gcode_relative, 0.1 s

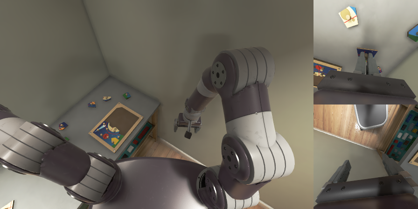R 327 -123 923, 0 0 -100, 0 100 0, 94. L 231 578 841, 9 -2 -100, 27 96 1, 11. Base. Camera 12 7 1602, 56 3 -83, 6 -100 0

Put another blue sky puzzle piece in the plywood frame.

T1 G91 G1 X0.4 Y-0.1 Z-0.2
T2 G91 G1 X17.9 Y-21.0 Z-1.3 A0.0 B0.1 C-9.7 S0.4
